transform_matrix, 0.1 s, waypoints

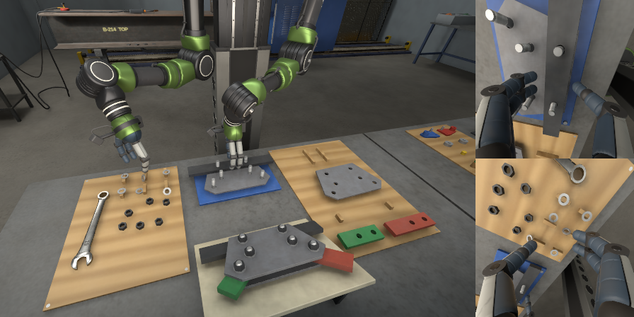R 354 -451 107, 0 0 -100, -82 -58 0, 55, tips 0 -37 146, 12 35 146, -12 35 146. L 342 -159 48, 16 -3 -99, -99 1 -16, 55, tips 0 37 146, 12 -35 147, -12 -35 147. Base. Camera 909 -327 537, -73 24 -63, 29 96 4
right matrix: 0.575 -0.818 -0.001 0.354 -0.818 -0.575 -0.003 -0.451 0.002 0.002 -1.000 0.107; gripper: 0.055; thumb: 0.000 -0.037 0.146; index: 0.012 0.035 0.146; middle: -0.012 0.035 0.146
left matrix: -0.015 -0.987 0.157 0.342 -0.999 0.010 -0.031 -0.159 0.029 -0.157 -0.987 0.048; gripper: 0.055; thumb: 0.000 0.037 0.146; index: 0.012 -0.035 0.147; middle: -0.012 -0.035 0.147
base: 0.000 0.000 0.000

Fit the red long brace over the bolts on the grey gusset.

right matrix: 0.585 -0.811 0.004 0.354 -0.811 -0.585 0.004 -0.451 -0.001 -0.006 -1.000 0.107; thumb: 0.000 -0.036 0.146; index: 0.012 0.035 0.147; middle: -0.012 0.035 0.147
left matrix: 0.080 -0.980 0.182 0.353 -0.995 -0.091 -0.052 -0.142 0.067 -0.177 -0.982 0.095
